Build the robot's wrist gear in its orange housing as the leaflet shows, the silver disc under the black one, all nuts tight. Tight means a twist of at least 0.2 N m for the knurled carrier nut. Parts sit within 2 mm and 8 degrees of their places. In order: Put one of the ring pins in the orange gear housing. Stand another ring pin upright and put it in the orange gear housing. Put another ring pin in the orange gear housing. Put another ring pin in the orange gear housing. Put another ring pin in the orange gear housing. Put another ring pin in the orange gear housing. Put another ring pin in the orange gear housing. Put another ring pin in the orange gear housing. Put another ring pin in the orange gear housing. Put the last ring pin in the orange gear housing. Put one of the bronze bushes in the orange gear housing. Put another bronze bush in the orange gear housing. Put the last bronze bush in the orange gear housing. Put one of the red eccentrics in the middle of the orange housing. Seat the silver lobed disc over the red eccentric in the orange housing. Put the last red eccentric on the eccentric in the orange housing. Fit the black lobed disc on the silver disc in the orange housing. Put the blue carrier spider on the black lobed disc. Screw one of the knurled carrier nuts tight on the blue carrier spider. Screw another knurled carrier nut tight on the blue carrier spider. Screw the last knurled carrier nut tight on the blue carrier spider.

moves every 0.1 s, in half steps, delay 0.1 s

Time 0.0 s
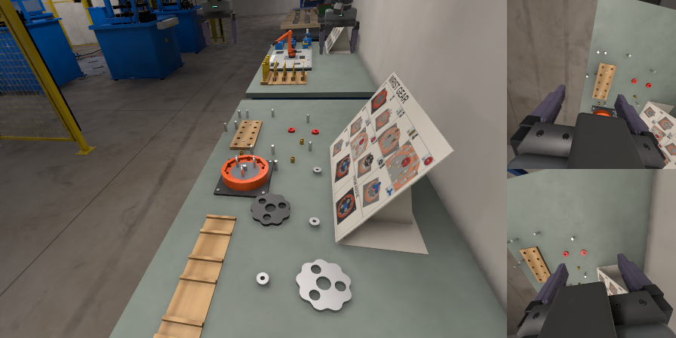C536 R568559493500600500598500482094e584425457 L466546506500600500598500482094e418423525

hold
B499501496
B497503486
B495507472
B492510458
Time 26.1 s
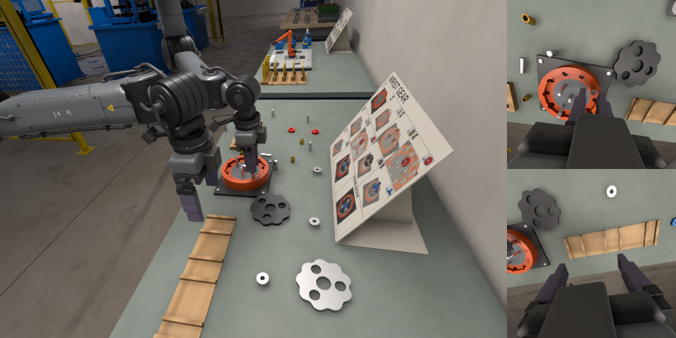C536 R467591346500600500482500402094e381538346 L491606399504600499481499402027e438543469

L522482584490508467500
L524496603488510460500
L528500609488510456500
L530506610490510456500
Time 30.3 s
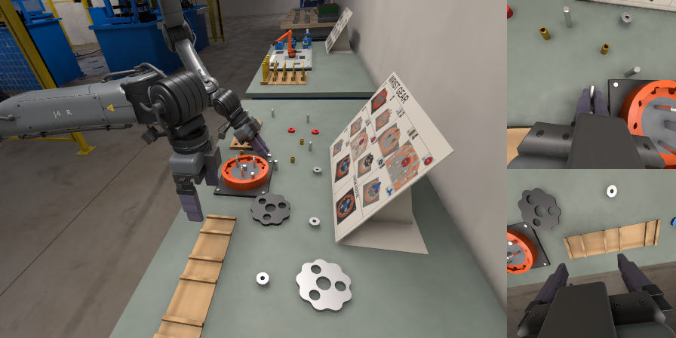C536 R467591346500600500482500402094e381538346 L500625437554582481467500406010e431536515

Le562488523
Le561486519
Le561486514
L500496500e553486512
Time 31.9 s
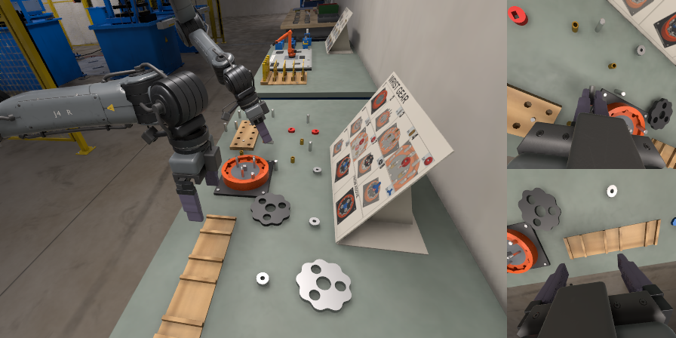C536 R467591346500600500482500402094e381538346 L503611438533593488523479405010e433537514

L508488503494452523500
L508488503496452524500
L508488503497452522500
L508488501499452521500
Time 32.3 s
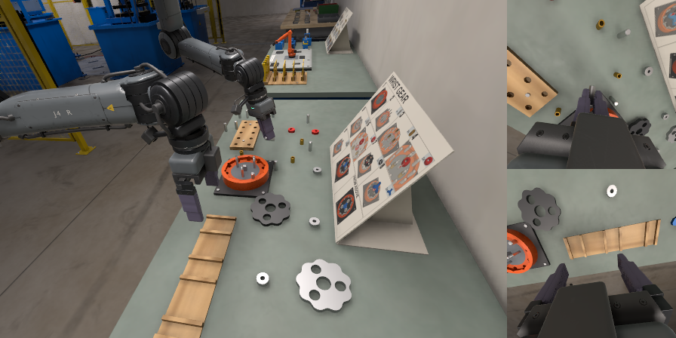C536 R467591346500600500482500402094e381538346 L505608438519598493559483421010e423542496

L508486501501452522500
L510486501500452519500
L508490501501452515500
L508494501499454508500
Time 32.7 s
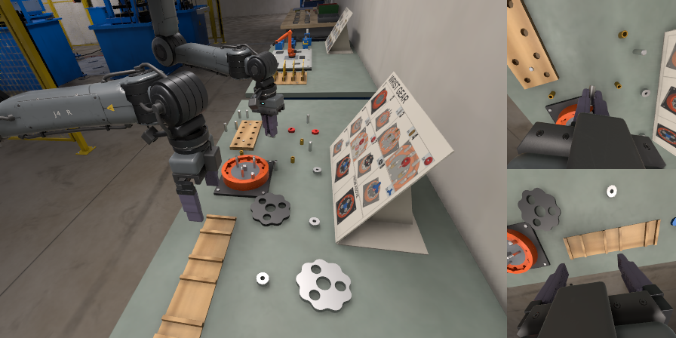C536 R467591346500600500482500402094e381538346 L506605439506600497586494449010e425544484

L513498498493454496500
L516504497488454485500
L515508499486456480500
L518508498482458477500e467494510
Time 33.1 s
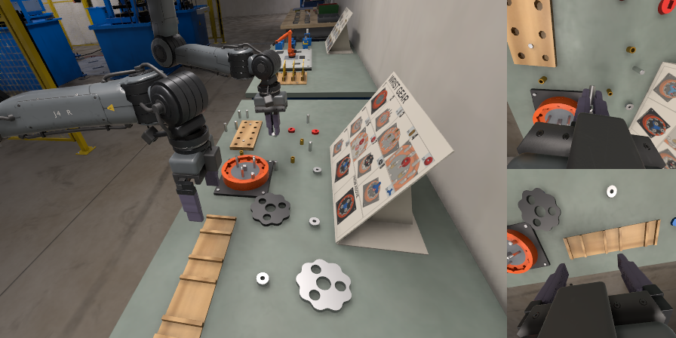C536 R467591346500600500482500402094e381538346 L509606438512599494598487484010e422543484

L518508496478458478500e460494499
L518506498475458479500e454492480
L516506495475458481500e450490462
L516508495473458480500e453488459
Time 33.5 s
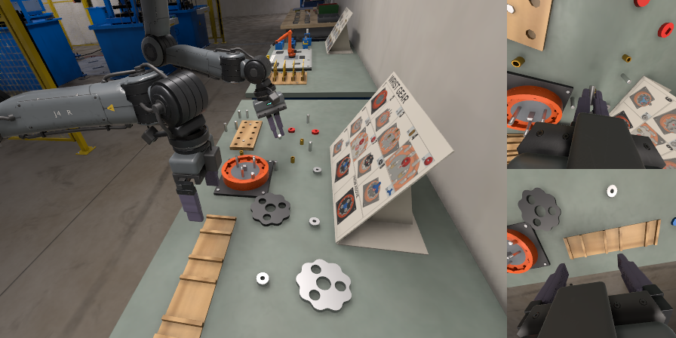C536 R467591346500600500482500402094e381538346 L514607437533593483593471524010e412541479

L518508498470460481500e458488462
L515506499470462483500e464486458
L515504499467462485500e470488469
L516504497465462486500e480492489
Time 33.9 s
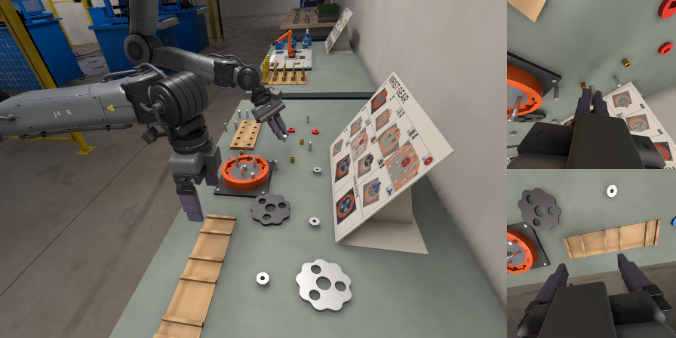C536 R467591346500600500482500402094e381538346 L517609437551582475576470557010e405539471

L515506499463466485500e487494489
L516504497460468486500e491496497
L514504496460468488500e496500505
L515506499461472489500
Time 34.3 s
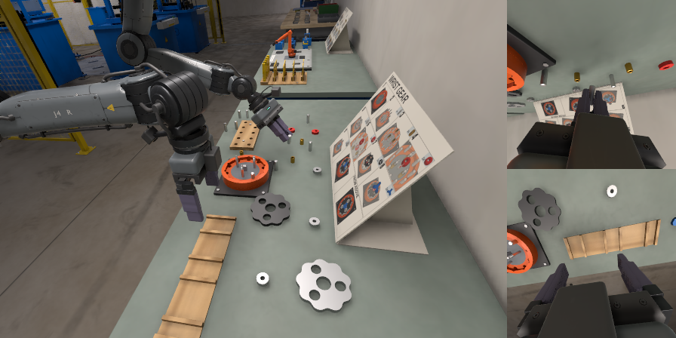C536 R467591346500600500482500402094e381538346 L521610436565570469558482580010e403538470

L511514498465478490500
L510522497473484493500e514504503
L504536499486490497500e520508511
L501542503
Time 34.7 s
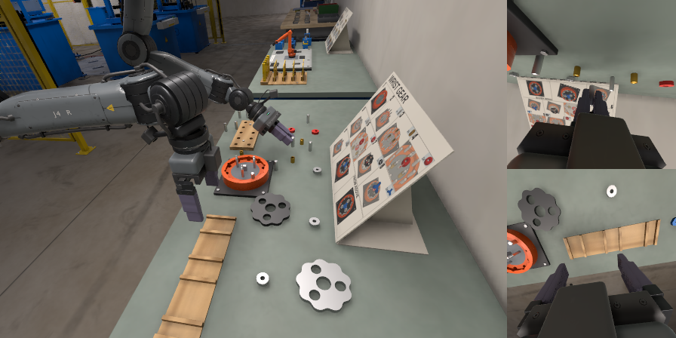C536 R467591346500600500482500402094e381538346 L523614436574558465544499590010e406539470

L500534500498500499500
L500522500
hold
hold
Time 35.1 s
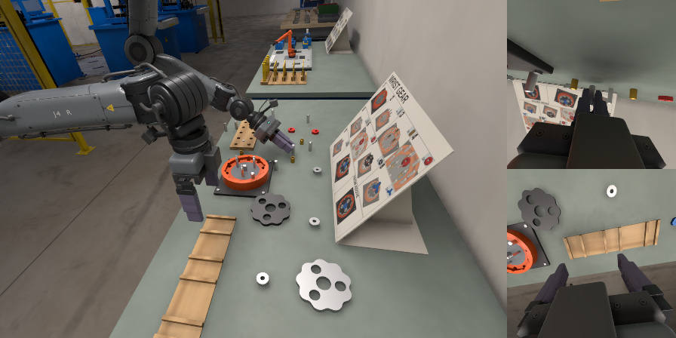C536 R467591346500600500482500402094e381538346 L523621436574557464543500590010e408540471

hold
L500502500
L500504500
L500504500502500501500
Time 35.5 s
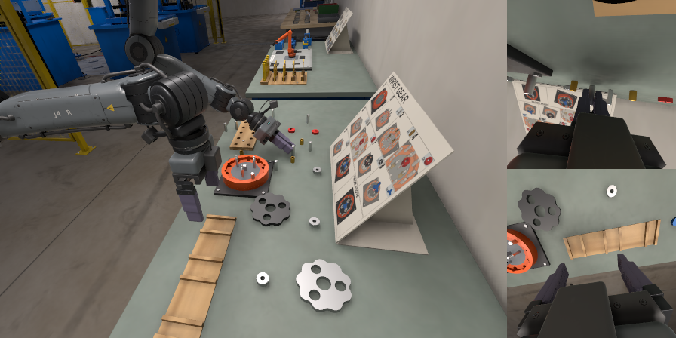C536 R467591346500600500482500402094e381538346 L523621436574557464543500590010e409540471

L500506500
L501506498
L500504500500500500516
hold
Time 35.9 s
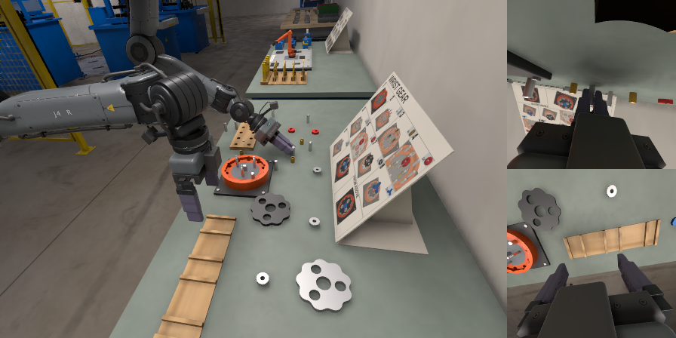C536 R467591346500600500482500402094e381538346 L523622436574557465543499590010e409540470

hold
hold
hold
hold
hold
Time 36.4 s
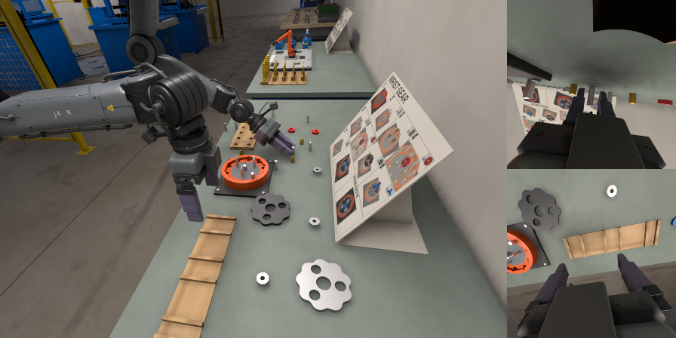C536 R467591346500600500482500402094e381538346 L523622436574557465543499590026e409540470

hold
L500488500
L500476500
L498460499
L498448499501500503500
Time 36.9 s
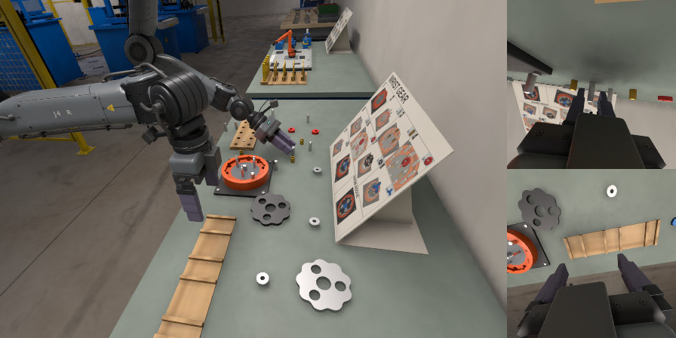C536 R467591346500600500482500402094e381538346 L523617436574557465543499590026e406539470

L500450500505500510500e479492499
L499460502509500518500e490496509
L497474503515500530500e504502501
L492488504520500541500
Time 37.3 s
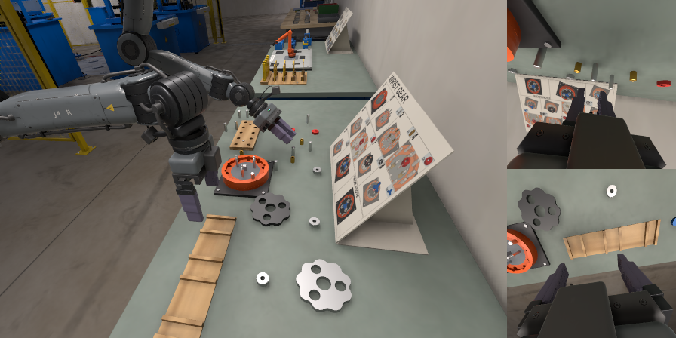C536 R467591346500600500482500402094e381538346 L522608436567567468543499590026e404538470

L493492502521500545500
L492492504522500548500
L492490506524500548500e570518507
L490490505524500548500e588520521
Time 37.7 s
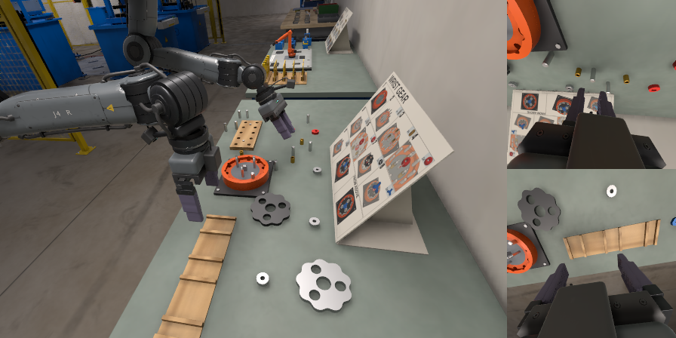C536 R467591346500600500482500402094e381538346 L521606437540590481544500590026e414541468

L488488504522500548500e606520536
L488488504521500545500e615514546
L492490506517500536500e595504537
L496494507513500523500
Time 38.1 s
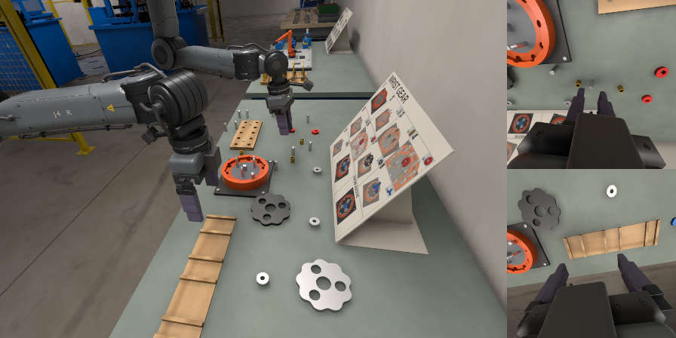C536 R467591346500600500482500402094e381538346 L518604438508600496544501590026e435544476

L498498506506500513500
hold
hold
hold
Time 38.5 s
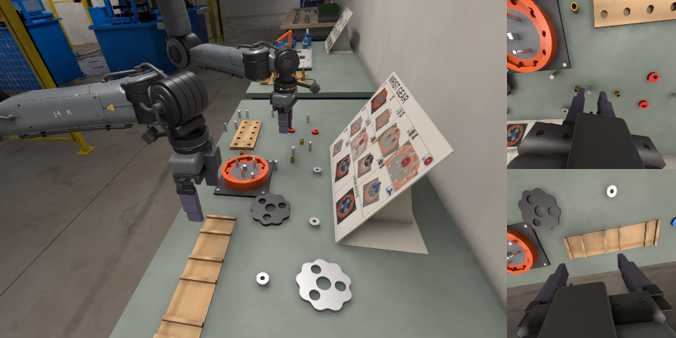C536 R467591346500600500482500402094e381538346 L517603439500600499543501590026e439544477

L503500499500510500500
L503500497500524500500
L508500496500540500500
L510500495500556500500
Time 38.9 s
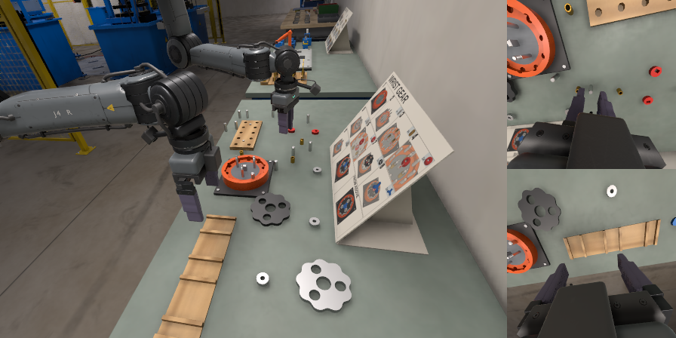C536 R467591346500600500482500402094e381538346 L519603438500600500563501577026e439544477

L513500494500566500500
L513500494500572500500
L513500494500572500500
L513500494498572499500
